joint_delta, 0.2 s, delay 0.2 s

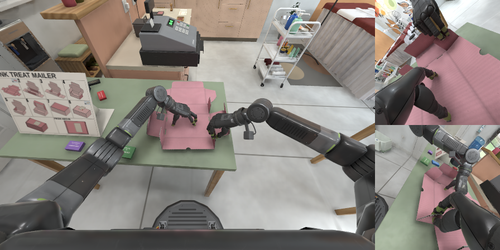R joints 52 51 -66 106 85 -52 -25, 416 -123 70, -3 9 -100, 34 94 8, 0, tips 14 39 124, 23 49 125, 6 55 126, -10 40 59, -21 39 54. L joints 48 10 -40 63 67 -76 -60, 527 19 15, 2 -3 -100, -6 100 -3, 96, tips 15 9 124, 24 -104 125, 3 -106 125, -10 -41 66, -21 -39 60. Torso joints 318. Base. Head 0 52. Camera 76 -2 601, 60 0 -80, 0 -100 0

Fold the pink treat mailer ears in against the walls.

R532456496410534487449501t504519492i498492496m500487493r500501499l500501498 L496496496481498503489488t500495501i500500500m502501501r500500499l500500500 B500500500 E500500
